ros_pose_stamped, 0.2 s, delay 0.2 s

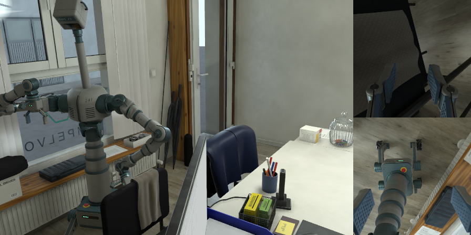R 361 -129 1066, 0 0 -100, 0 -100 0, 96. L 316 387 612, 53 50 -69, -54 -43 -73, 43. Base. Camera 1779 993 1539, -94 -22 -27, -22 98 -4
right_pose: {position: {x: 0.3605, y: -0.1293, z: 1.0662}, orientation: {x: 1.000, y: 0.000, z: -0.002, w: 0.001}}
right_gripper: {position: 0.0960}
left_pose: {position: {x: 0.3161, y: 0.3869, z: 0.6119}, orientation: {x: -0.832, y: 0.389, z: -0.145, w: 0.369}}
left_gripper: {position: 0.0428}
base: {forward: 0.0000, left: 0.0000, turn_left: 0.000}

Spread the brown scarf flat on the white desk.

right_pose: {position: {x: 0.3605, y: -0.1292, z: 1.0661}, orientation: {x: 1.000, y: 0.000, z: -0.002, w: 0.000}}
left_pose: {position: {x: 0.2752, y: 0.3897, z: 0.5610}, orientation: {x: -0.806, y: 0.297, z: -0.157, w: 0.487}}
base: {forward: 0.0000, left: 0.0002, turn_left: 0.000}
